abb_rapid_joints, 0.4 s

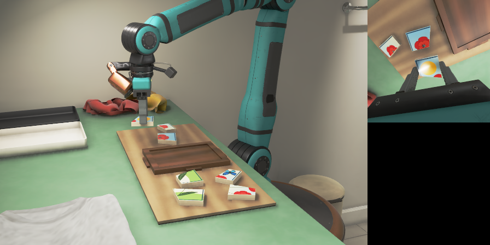R joints -43 -15 121 0 74 35, 380 292 90, 0 -1 -100, -14 99 -1, 53. Camera 146 1482 459, 9 -95 -31, -100 -10 -1
MoveAbsJ [-42.7,-14.7,121.2,-0.4,73.6,34.8], vmax, fine, tool0;
g_MoveTo 53.3;

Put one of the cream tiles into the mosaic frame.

MoveAbsJ [-46.2,-14.1,120.4,0.1,73.9,17.5], vmax, fine, tool0;
g_MoveTo 47.9;
